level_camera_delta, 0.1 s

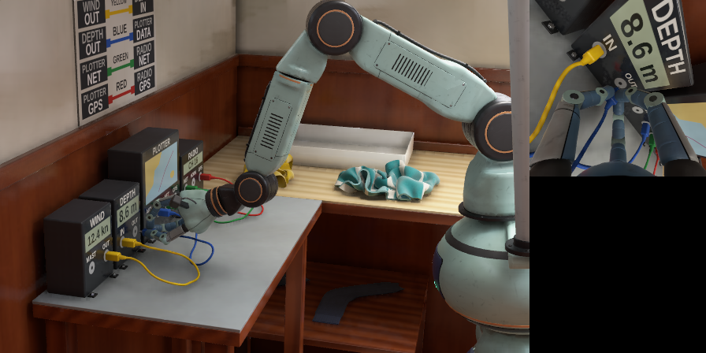R -225 606 1633, -87 44 23, 1 -45 90, 5, tips 0 -14 145, 4 2 141, -11 8 145. Base. Camera 1487, 1 29 96, 100 -2 0

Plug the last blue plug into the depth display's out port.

R496499499500500500495t499514492i500499500m514480487
